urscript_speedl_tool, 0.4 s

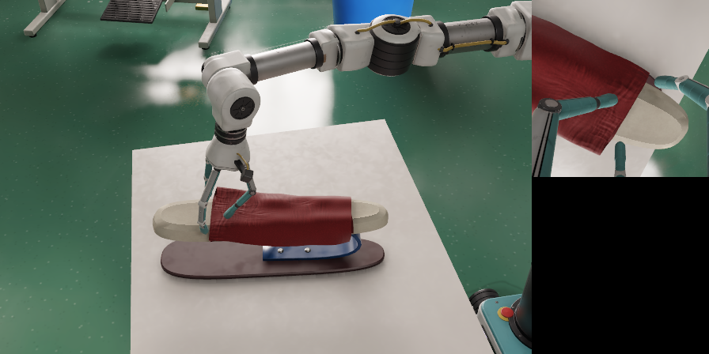R -136 977 1013, -17 99 0, -98 -17 5, 75, tips 0 -11 200, 48 28 202, -57 33 201. Base. Camera 1142, -3 66 75, 100 5 0

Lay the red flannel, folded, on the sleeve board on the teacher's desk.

speedl(in_tool([0.018, 0.014, 0.000, -0.06, -0.01, 0.00]), a=5)
rq_move(133)
set_thumb([0.000, 0.000, 0.000])
set_index([0.017, 0.011, -0.003])
set_middle([-0.002, 0.004, -0.001])
set_base([0.000, 0.000, 0.000])
